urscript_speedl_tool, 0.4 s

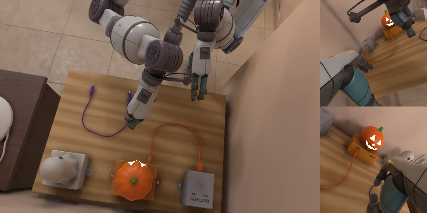R -19 725 202, -19 98 1, -46 -8 -89, 11, tips 24 36 133, 26 81 135, 9 54 93. L 194 730 343, 1 99 -16, -6 16 98, 119, tips 21 14 152, 30 -130 154, 6 -130 154. Base. Camera 793, 8 95 30, 100 -9 0

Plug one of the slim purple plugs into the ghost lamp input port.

speedl(in_tool([-0.084, -0.010, 0.026, 0.10, 0.04, 0.56]), a=5) # right
rq_move(232) # right
set_thumb([0.000, 0.000, 0.000]) # right
set_index([0.000, 0.000, 0.000]) # right
set_middle([0.000, 0.000, 0.000]) # right
speedl(in_tool([0.000, 0.000, 0.000, 0.00, 0.00, 0.00]), a=5) # left
rq_move(0) # left
set_thumb([0.000, 0.000, 0.000]) # left
set_index([0.000, 0.000, 0.000]) # left
set_middle([0.000, 0.000, 0.000]) # left
set_base([0.000, 0.000, 0.000])
